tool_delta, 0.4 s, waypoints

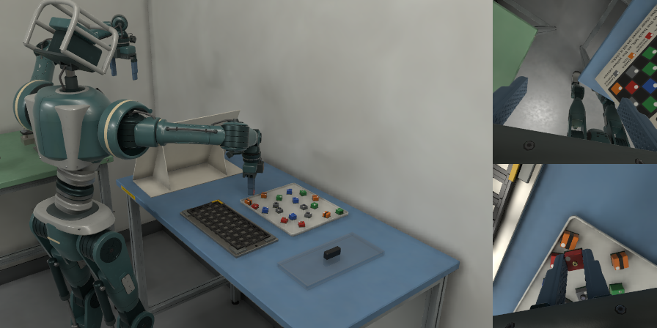R 22 848 1725, 0 100 0, 17 0 99, 20. L -500 502 2089, 0 100 0, 83 0 -56, 110. Base. Camera 910, 0 40 92, 100 0 0

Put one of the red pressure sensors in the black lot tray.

R531462499500501597496 L500500500 B500500500
